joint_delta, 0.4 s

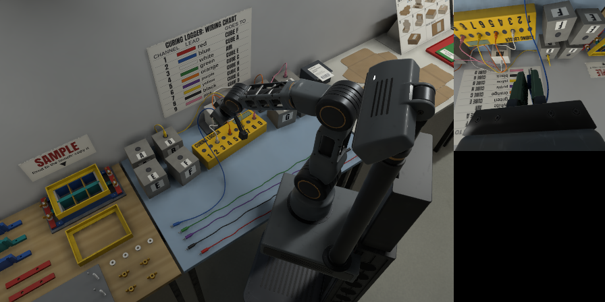R joints 17 -8 128 -8 30 14, 434 -128 327, 45 -21 -87, 42 91 -1, 10. Torso joints 549. Base. Camera 79 667 1242, 24 -57 -78, -94 -34 -4

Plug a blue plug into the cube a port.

R405610401485491523490 B500500500
